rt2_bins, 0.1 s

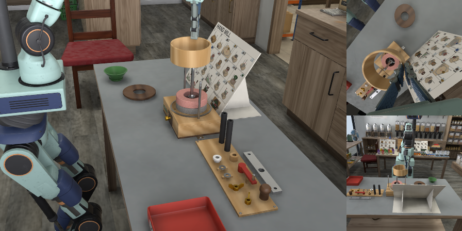R 578 26 1116, 0 1 -100, 49 87 1, 6. Base. Camera 146 -1240 1521, 24 84 -49, 97 -26 2

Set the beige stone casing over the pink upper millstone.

0 129 120 117 128 128 128 254 128 128 128
